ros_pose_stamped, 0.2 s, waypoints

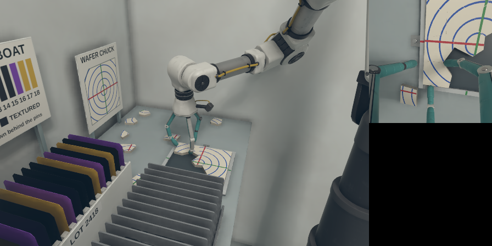R 258 -478 823, -9 -13 -99, 83 54 -14, 65, tips 0 -39 200, 34 19 200, -34 20 200. Base. Camera 458 304 1337, -21 -86 -47, -97 23 1
pose: {position: {x: 0.2580, y: -0.4785, z: 0.8234}, orientation: {x: -0.475, y: -0.877, z: 0.077, w: 0.010}}
gripper: {position: 0.0651}
thumb: {thumb_x: 0.0000, thumb_y: -0.0386, thumb_z: 0.1996}
index: {index_x: 0.0339, index_y: 0.0194, index_z: 0.1997}
middle: {middle_x: -0.0339, middle_y: 0.0198, middle_z: 0.1995}
base: {forward: 0.0000, left: 0.0000, turn_left: 0.000}

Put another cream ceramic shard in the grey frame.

pose: {position: {x: 0.2638, y: -0.4784, z: 0.8337}, orientation: {x: -0.494, y: -0.866, z: 0.076, w: 0.008}}
gripper: {position: 0.0641}
index: {index_x: 0.0327, index_y: 0.0189, index_z: 0.1996}
middle: {middle_x: -0.0335, middle_y: 0.0190, middle_z: 0.1995}
base: {forward: -0.0001, left: -0.0001, turn_left: 0.000}
